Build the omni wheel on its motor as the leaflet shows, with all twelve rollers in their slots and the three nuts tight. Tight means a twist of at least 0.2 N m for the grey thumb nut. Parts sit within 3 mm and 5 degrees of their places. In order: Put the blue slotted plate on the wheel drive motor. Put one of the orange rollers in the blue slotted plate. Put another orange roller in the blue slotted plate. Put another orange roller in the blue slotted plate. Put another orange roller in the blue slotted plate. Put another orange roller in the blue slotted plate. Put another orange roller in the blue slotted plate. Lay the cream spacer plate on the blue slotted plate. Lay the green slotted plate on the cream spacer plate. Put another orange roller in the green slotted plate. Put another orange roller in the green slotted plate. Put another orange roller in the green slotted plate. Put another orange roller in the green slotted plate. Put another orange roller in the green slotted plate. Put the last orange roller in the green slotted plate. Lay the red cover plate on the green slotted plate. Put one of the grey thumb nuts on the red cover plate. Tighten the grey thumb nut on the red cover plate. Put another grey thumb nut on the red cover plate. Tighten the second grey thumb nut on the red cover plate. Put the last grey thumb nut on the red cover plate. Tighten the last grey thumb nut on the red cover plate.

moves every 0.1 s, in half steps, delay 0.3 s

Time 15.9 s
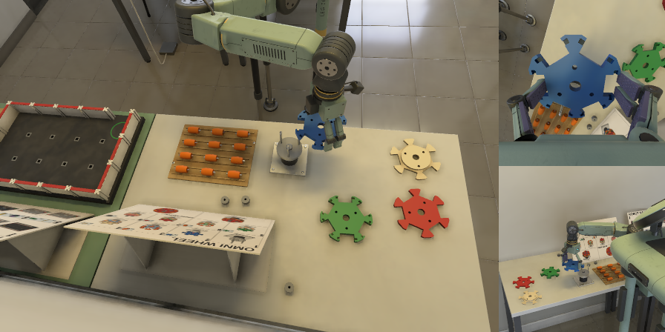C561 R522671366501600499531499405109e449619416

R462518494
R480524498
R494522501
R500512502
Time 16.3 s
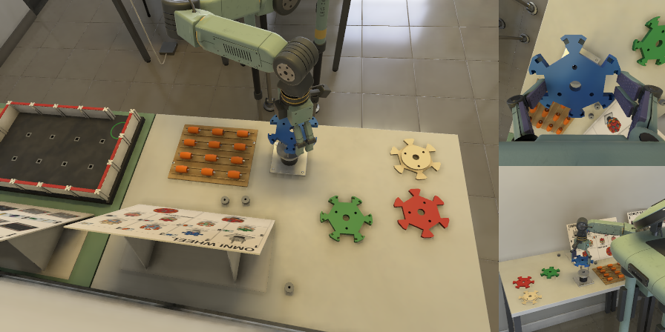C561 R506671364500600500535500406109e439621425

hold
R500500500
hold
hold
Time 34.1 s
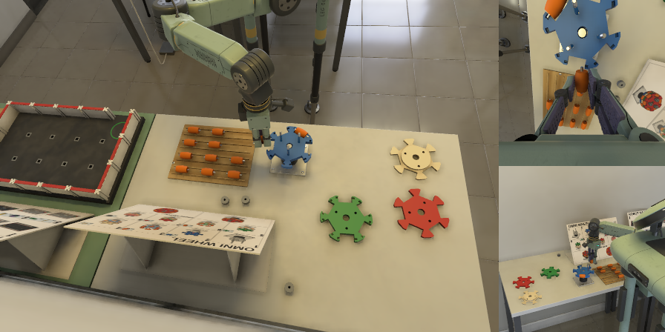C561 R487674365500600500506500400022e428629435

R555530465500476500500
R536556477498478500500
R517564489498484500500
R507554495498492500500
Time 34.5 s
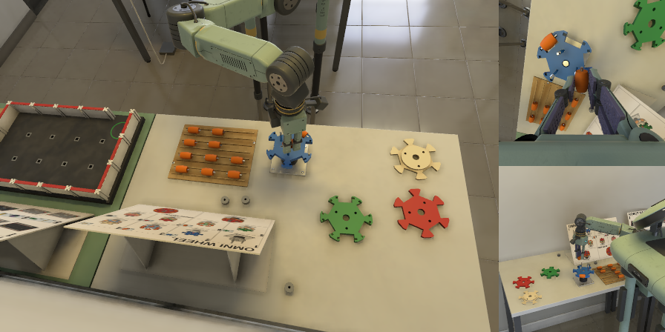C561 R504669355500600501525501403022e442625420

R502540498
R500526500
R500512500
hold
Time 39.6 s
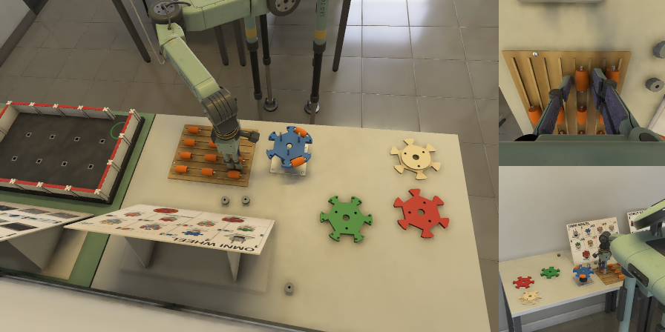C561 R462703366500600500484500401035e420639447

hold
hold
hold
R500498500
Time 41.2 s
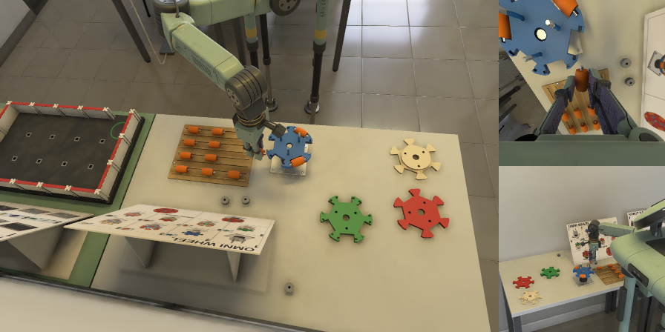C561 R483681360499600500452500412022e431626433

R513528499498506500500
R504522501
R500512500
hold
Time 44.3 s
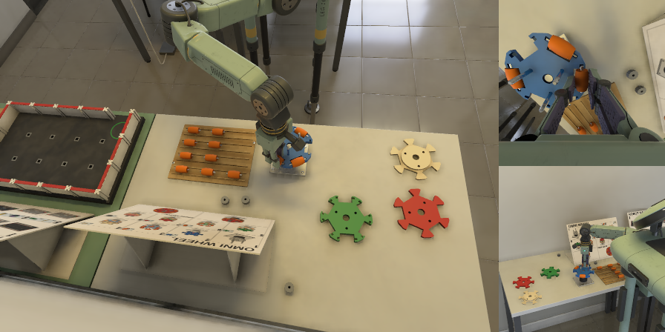C561 R493686356500600500437499423022e436626426

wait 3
R500502500500500500515
R500502500500500500505
hold
hold
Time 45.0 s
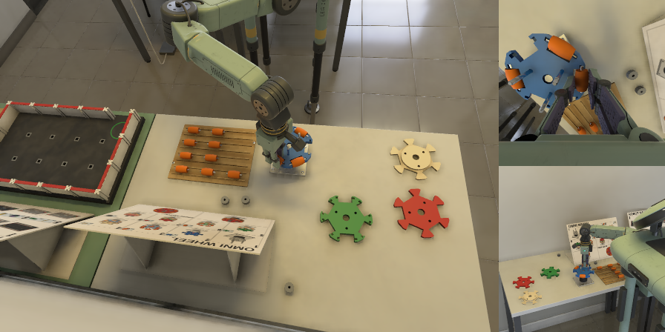C561 R494686356500600500437500423022e436626426

R500496500
R500486500
R494474499500496500500
R482470500500490498500
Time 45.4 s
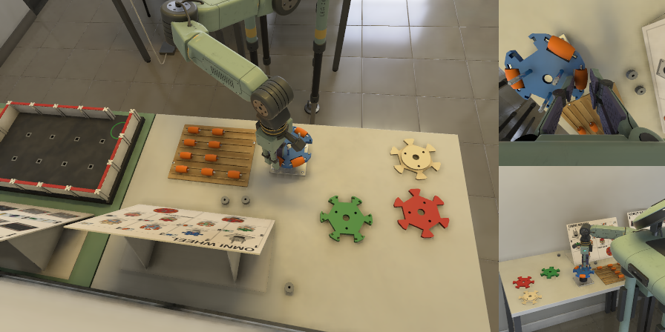C561 R493686356500600500437500423027e436626426

R459482500500480498508
R431506500500470500500
R411528497500464500500
R401544495502462500500
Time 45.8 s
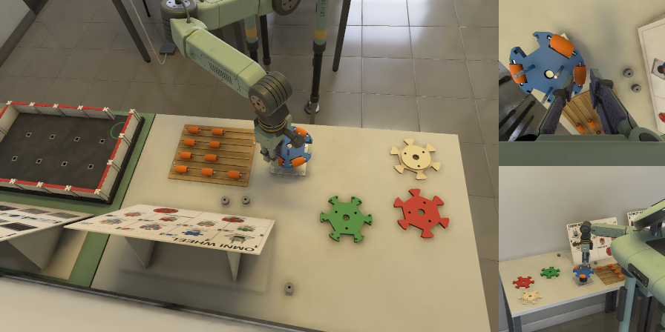C561 R492682356500600500439500421027e436625427

R407546495500462500500
R421544496500462502500
R437540497500466502500
R458536495500478502500
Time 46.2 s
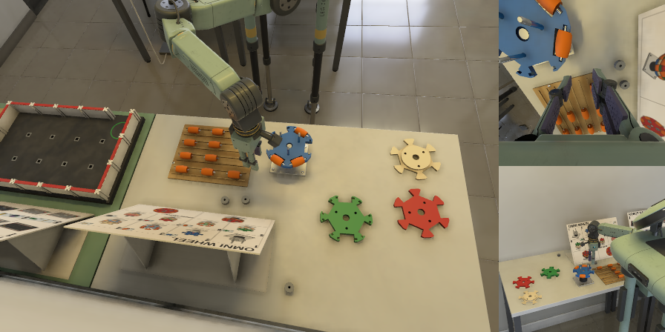C561 R475686355501600500460500409035e430629433

R476532497500488500500
R490524498
R496516499
hold
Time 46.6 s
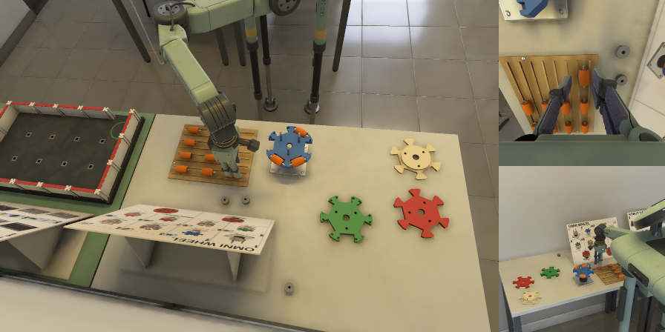C561 R462695354500600500481500402035e426635437

hold
R500500500
hold
R500504500
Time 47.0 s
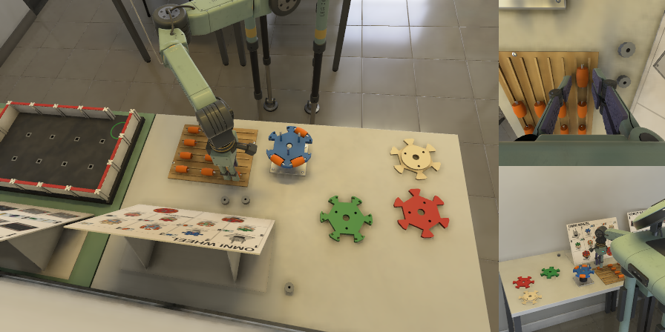C561 R461698354500600500483500401035e425637437

R502512500
R502518498
R500520498
R498516500
R498510500
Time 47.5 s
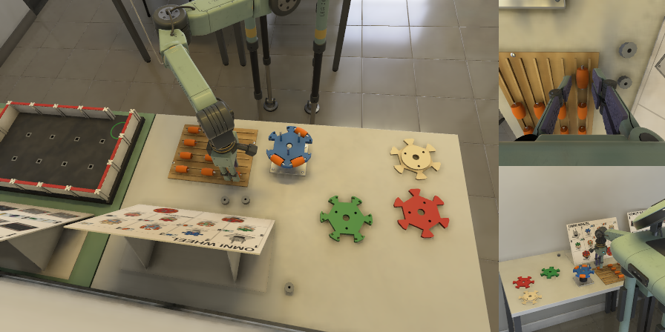C561 R461700354500600500483500401035e425637437

R498504500500500500465
hold
hold
hold
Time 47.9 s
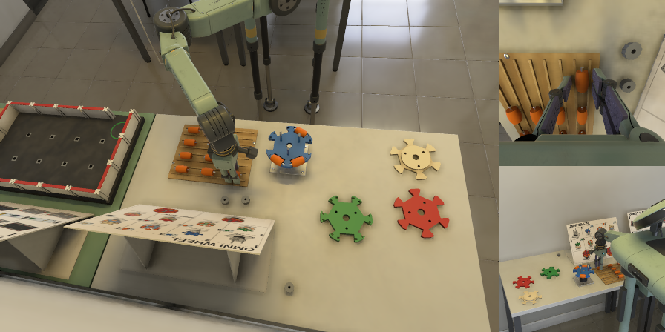C561 R461703354500600500483500401035e425639437

hold
hold
hold
hold
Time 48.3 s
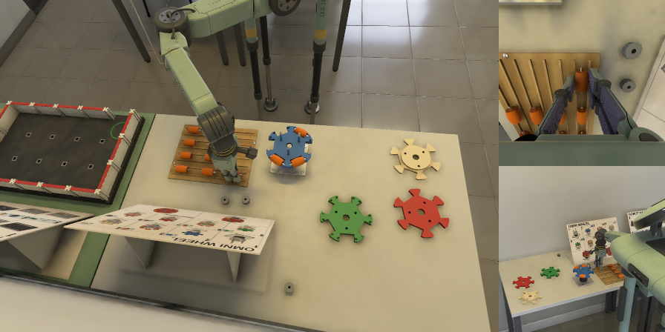C561 R460703354500600500483501401023e425639437

R500494500
R500480500
R512460502500492500500
R535438507500478500500
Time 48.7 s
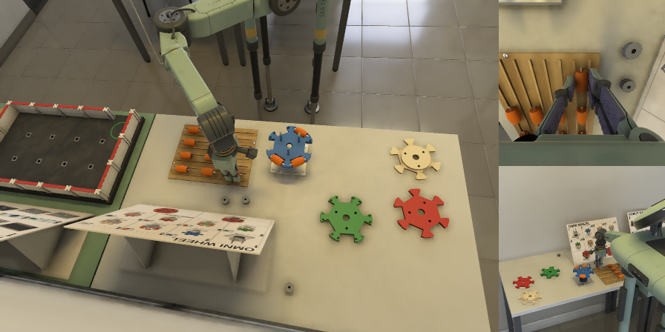C561 R461703354500600500483500401022e425639437

R563424513500460500500
R587418516500442500500
R603424516500430500500
R612426513500422500500
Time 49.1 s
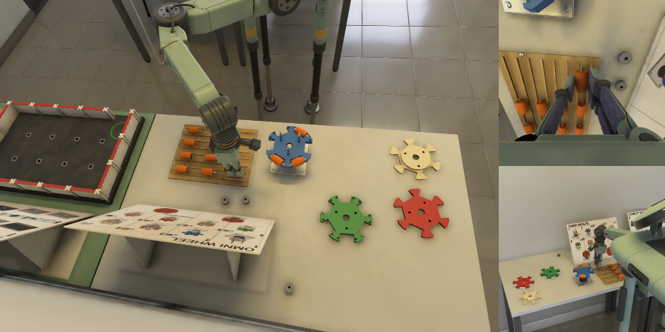C561 R465693355500600500493500400022e426636437

R618430513502418500500
R617432517502418500500
R614446520500418500500
R608466523500420498500
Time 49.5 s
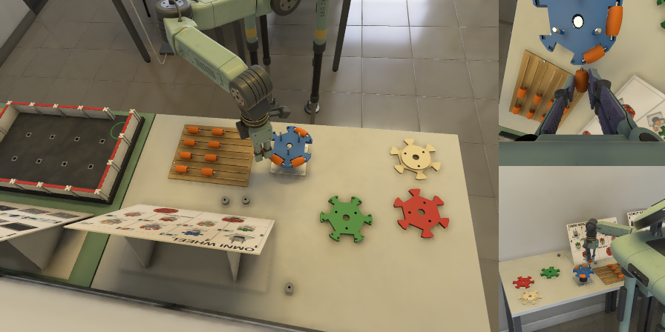C561 R486677358500600500543500410022e431628431

R595496522502422498500
R572536515502428498500
R547560510500442500500
R525568507498462498500
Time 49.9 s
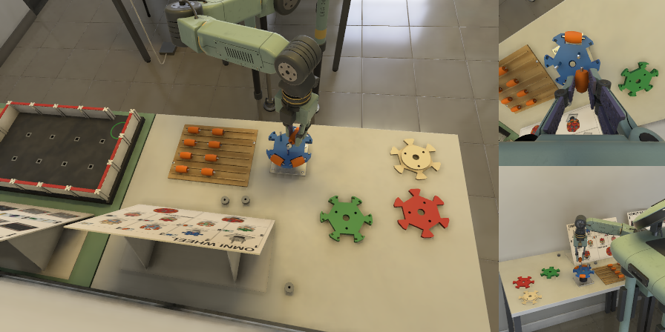C561 R509668362500600500586500448022e441624422

R511556504498480498500
R502540502
R500522500
hold
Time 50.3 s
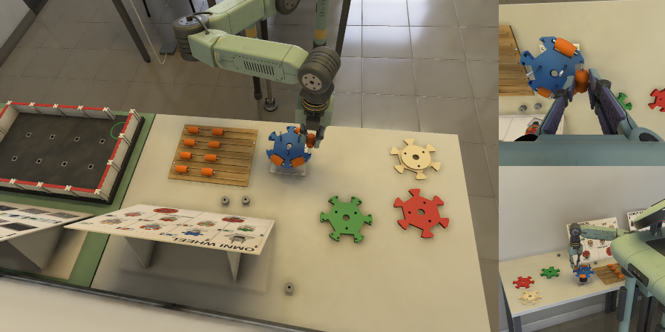C561 R518679365500600500598500482022e445630416

R500502500
hold
hold
hold
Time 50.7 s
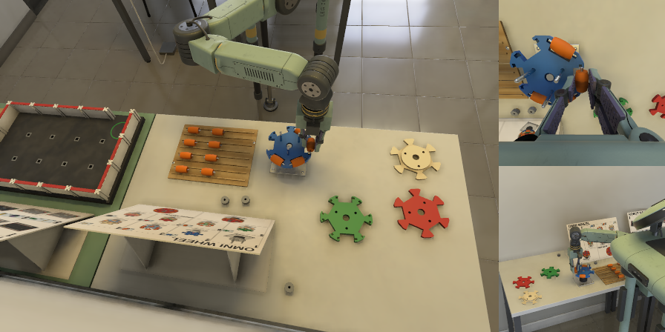C561 R518683365500600500599500484022e444634416

R498502502
R498504502
R498508502
R498510500
R500512500
R500510500
hold
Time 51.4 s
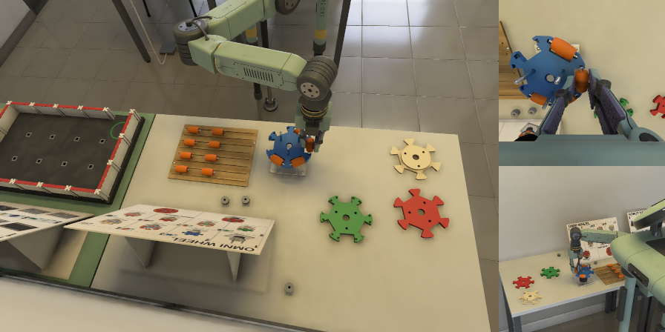C561 R518684365500600500599500483022e444634416

hold
hold
R500500500500500500514
R500500500500500502505
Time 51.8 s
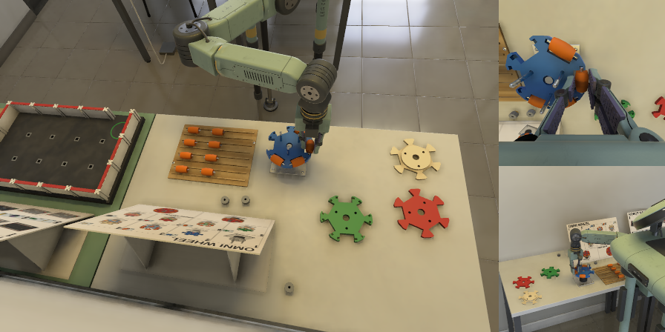C561 R518686365500600500599500483022e444635416

hold
hold
R500496500
R500484502
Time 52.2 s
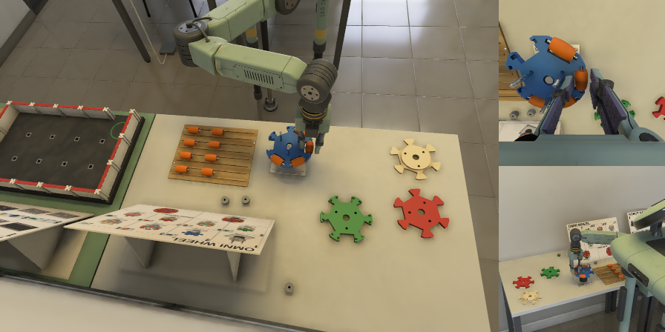C561 R518686365500600500599500483028e444635416

R498464502500502500500
R493432503500508500500
R484408507500518498508
R467404513500534500500
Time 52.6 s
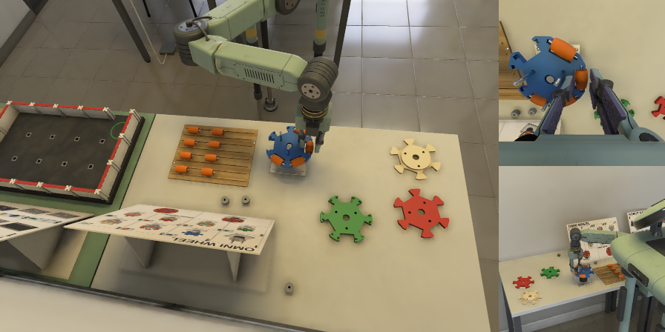C561 R518684365500600500599500483027e444634416

R446420523502546500500
R421452534502556500500
R403488541502562500500
R393522543500564500500
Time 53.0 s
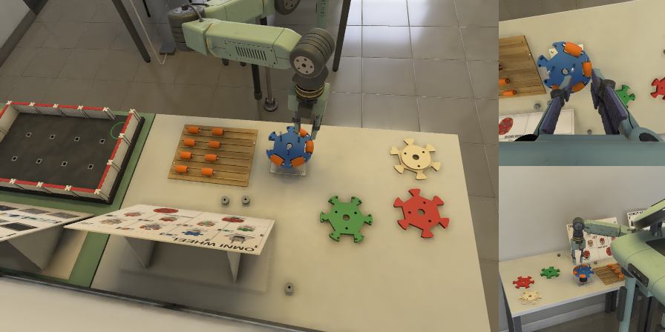C561 R513666367500600499594500467035e443626419

R390542544500562500500
R387554541502562500500
R392556538502562500500
R394562539502562500500
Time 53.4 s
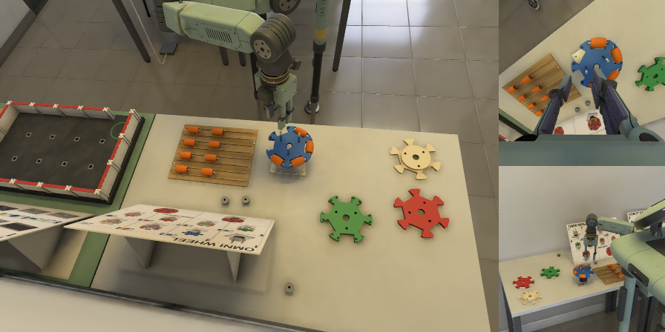C561 R493665375500600499571500430036e431622434

R397566544500562500500
R401566544500562500500
R405562541500560500500
R416556538500554500500
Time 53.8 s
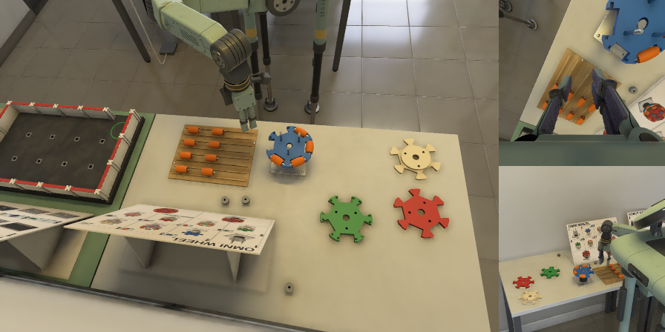C561 R470678384500600500534500406036e419628454

R432548531500542502500
R448542522502526502500
R467534513502514500500
R484528507500506500500
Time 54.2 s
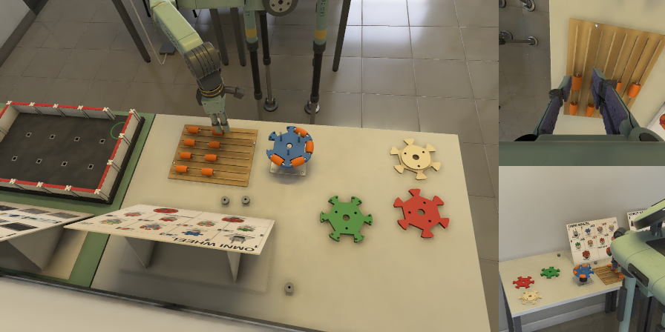C561 R452690392501600500493500400035e414634473

R495520503
R500510500
hold
hold
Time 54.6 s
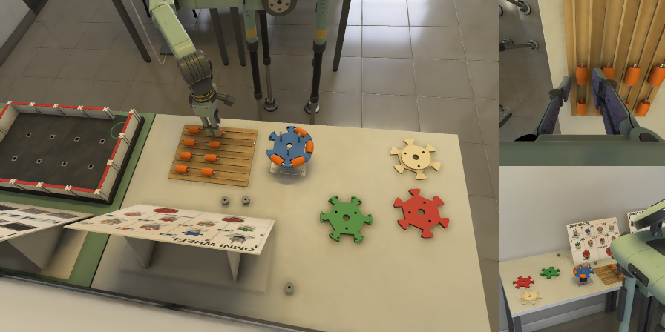C561 R446697395500600500483500401036e413637479

R500508498
R500518498
R500522500
R500520502
R500512502
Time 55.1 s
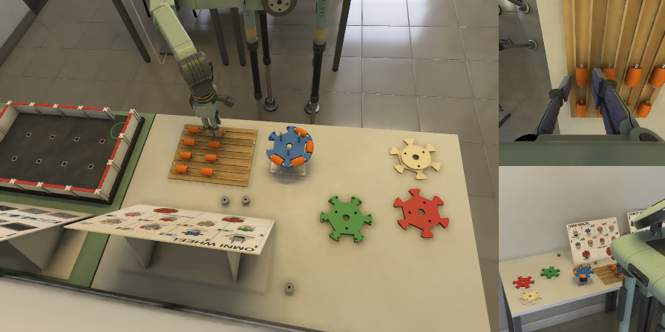C561 R446698394500600500484500401036e413638479

R500506500500500500465
hold
hold
hold
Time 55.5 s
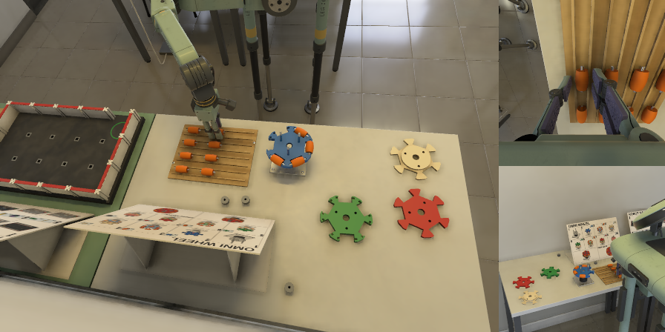C561 R446702395500600500484500401036e413640479

hold
hold
hold
hold
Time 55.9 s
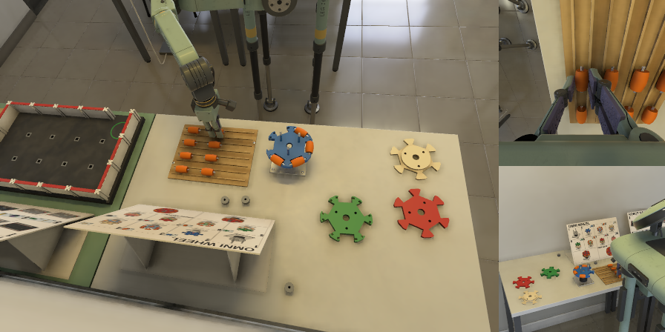C561 R446702394500600500484500401023e413640479

hold
R500490500
R504476499500504500500
R521466488500520500500
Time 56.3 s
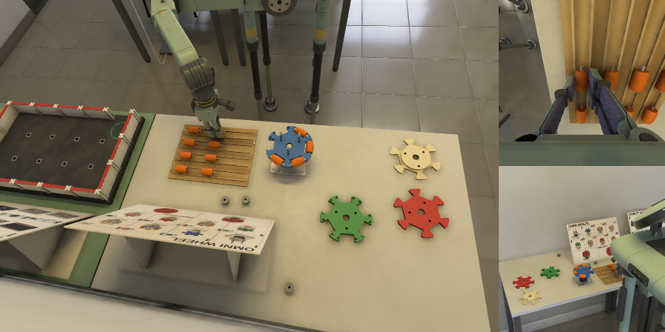C561 R446702394500600500484500401022e413640479

R542464474500540500500
R568462461500564500500
R588458451500584500500
R602458444500592500500
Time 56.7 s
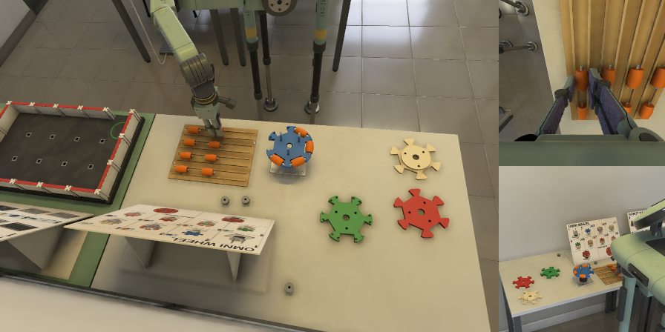C561 R447698394500600500478500402022e413638477

R605460438500596500500
R599460439500598500500e543458405
R585464444498598500500
R573470452498594500500
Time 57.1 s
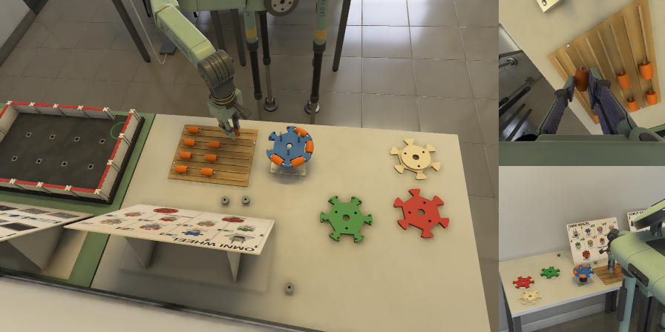C561 R464690384500600500432500427022e417629461

R561480464498584500500
R544492477498560498500
R526502485498534500500
R511512494500514500500
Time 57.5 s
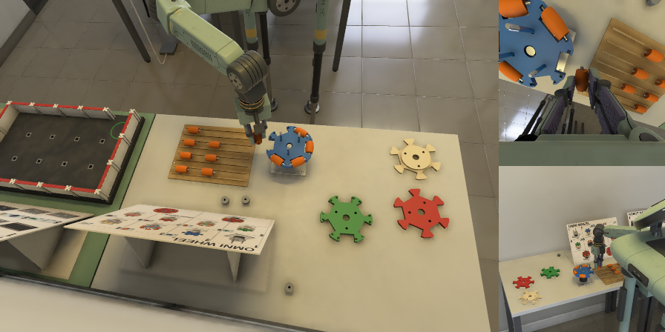C561 R482683373499600501401499486022e426620444

R506514499
R504510501
hold
hold
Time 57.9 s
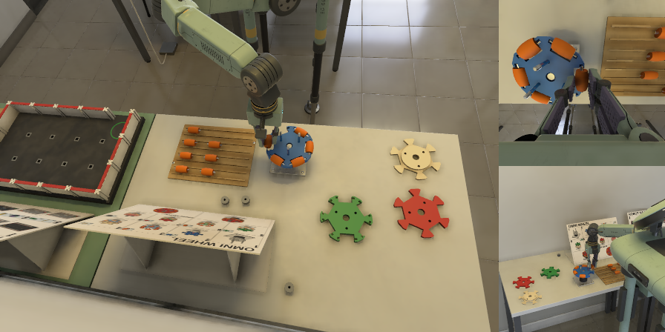C561 R489683369500600500401499517022e431617438

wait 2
R500500502
R499502504
R500506502
R500508500
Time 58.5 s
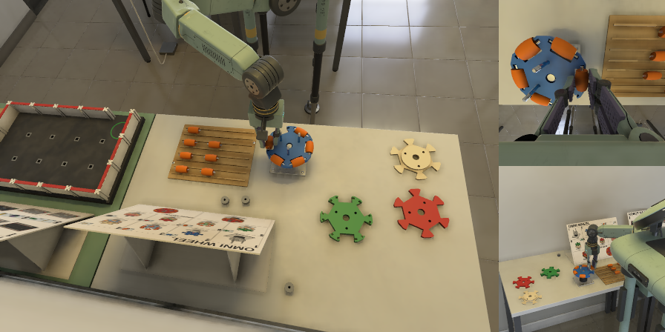C561 R489684370500600500401500516022e431618438

R500510500
R498508500
hold
hold
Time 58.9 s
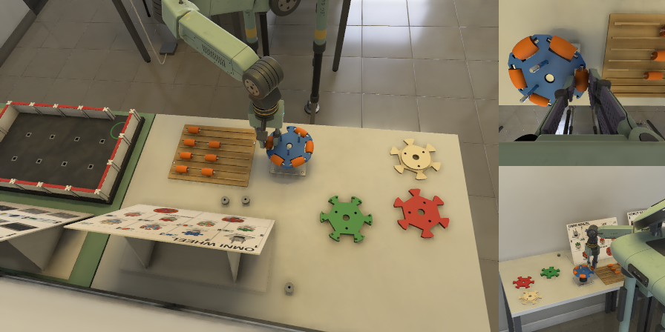C561 R489685370500600500401500516022e430618438

R500500500
hold
R500500500500500500514
R500500500500500500505
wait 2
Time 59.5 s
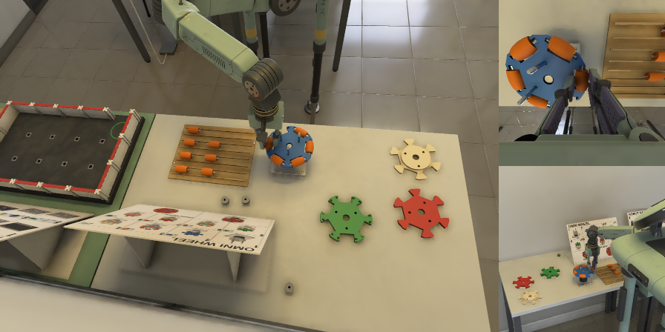C561 R489686370500600500401500516022e430619438

R500492500
R500480500
R491472502500508500500e492502509
R476474507500524500500e482518517
